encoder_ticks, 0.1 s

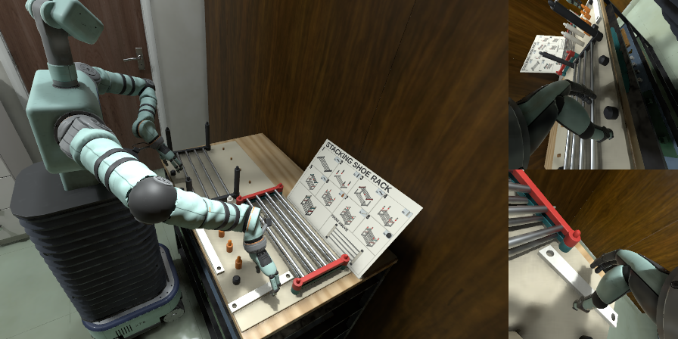R joints 52 89 -83 90 74 -75 140, 402 -606 55, 0 0 -100, 9 -100 0, 64, tips 12 1 104, 20 78 105, 5 77 105. L joints 62 46 -96 136 33 -82 80, 306 52 50, 23 14 -96, -52 85 -1, 61, tips 13 -3 104, 20 -77 106, 5 -76 105. Torso joints 280. Base. Camera 120 -947 783, 42 68 -60, 88 -48 7
2639,3062,1108,3069,2894,1199,3642,64,12,1,104,20,78,105,5,77,105,2757,2567,960,3594,2418,1117,2957,61,13,-3,104,20,-77,106,5,-76,105,280,0,0,2048

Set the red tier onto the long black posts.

2671,3053,1125,3069,2883,1209,3551,68,12,-2,104,20,79,105,5,79,105,2782,2569,991,3589,2474,1091,3005,68,13,1,104,20,-80,106,5,-79,105,280,0,0,2048
